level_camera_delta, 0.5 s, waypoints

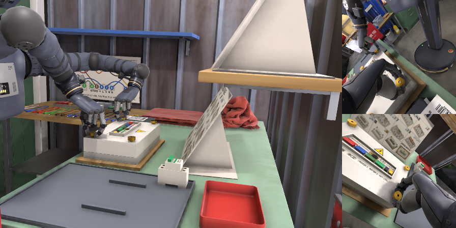R -254 271 979, 0 100 -1, 98 0 -21, 19, tips 16 31 124, 23 64 125, 6 64 125, -10 40 61, -21 40 55. L -196 272 1248, 0 100 1, 52 0 85, 19, tips 15 -30 124, 23 -62 125, 7 -64 124, -10 -40 61, -21 -40 55. Base. Camera 1192, 1 19 98, 100 -5 0

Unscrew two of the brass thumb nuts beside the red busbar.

R500500500501389500485t500513496i499494498m500493497r500501496l500501497 L501500499499390500485t502487497i499507498m500507498r500499496l500500498 B500500500
